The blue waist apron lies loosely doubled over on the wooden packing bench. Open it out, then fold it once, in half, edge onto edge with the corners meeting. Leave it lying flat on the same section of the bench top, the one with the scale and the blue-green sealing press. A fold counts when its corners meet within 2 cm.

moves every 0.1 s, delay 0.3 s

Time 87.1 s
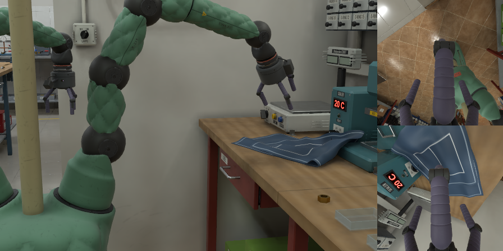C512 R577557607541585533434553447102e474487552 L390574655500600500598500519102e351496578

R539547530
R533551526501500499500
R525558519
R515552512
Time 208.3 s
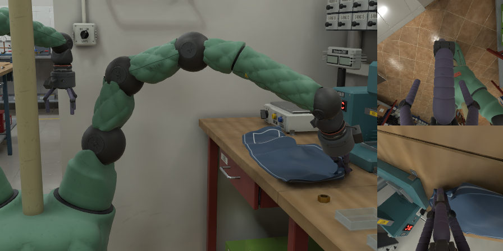C512 R607591549541578547448562441004e503514543 L390574655500600500598500519102e350496579

R495463496500501500500
R487448503499504501516
R477442515498509501500
R469445528497513503508
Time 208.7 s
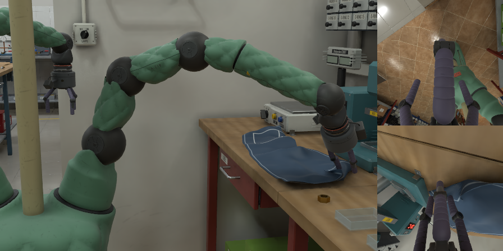C512 R608586547541579547448562441046e503513542 L390574655500600500598500519102e350496578

R463453538497517503500
R462457544497519504510
R462461547497520504500
R463463550498520504512
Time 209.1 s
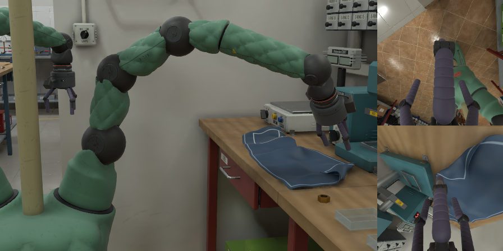C512 R600569554544581539440559446060e489502549 L390574655500600500598500519102e350496578

R467466553499520504500e460482503
R471468556499520503514e469487497
R476470559500520502500e482494494
R480472562500519501516e494496493
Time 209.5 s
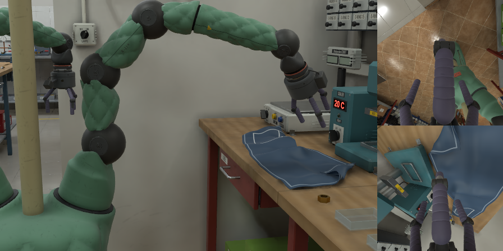C512 R588558570548584526427555459079e472493553 L390574655500600500598500519102e351496578

R484474564500519501500
R487476559501517500500
R492483541
R496490521501506499500
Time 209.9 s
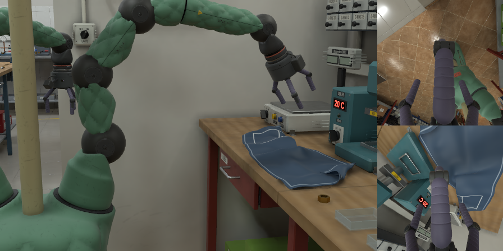C512 R581549590551585515419553475102e468491551 L390574655500600500598500519102e351496578

hold
hold
hold
R500509485500493501485
